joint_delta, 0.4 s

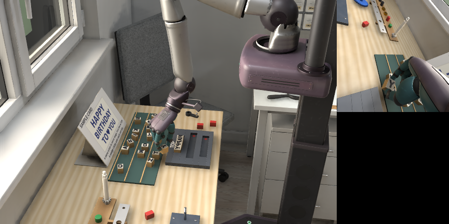R joints -2 79 1 110 -45 -42 -11, 399 124 75, 0 1 -100, 55 83 0, 11, tips 15 28 124, 15 64 125, 7 45 63, -10 43 56, -22 41 51. Torso joints 909. Base. Camera 11 1352 986, 25 -82 -51, -96 -29 0

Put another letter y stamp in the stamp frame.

R492525510580734388464489t501513496i502487496m500500500r499500500l500500500 B500500500
